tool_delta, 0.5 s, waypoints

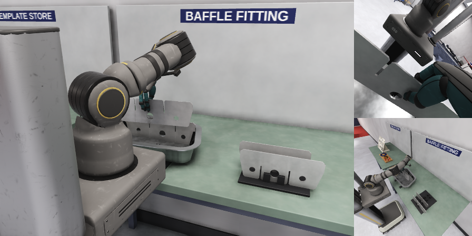R -107 317 986, -4 100 -8, -48 -9 -87, 0, tips 12 33 104, 20 41 105, 7 44 104. Base. Camera 483, 0 34 94, 100 0 0

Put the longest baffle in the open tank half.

R495498528501500498501t504526487i495485492m497489493 B500501500
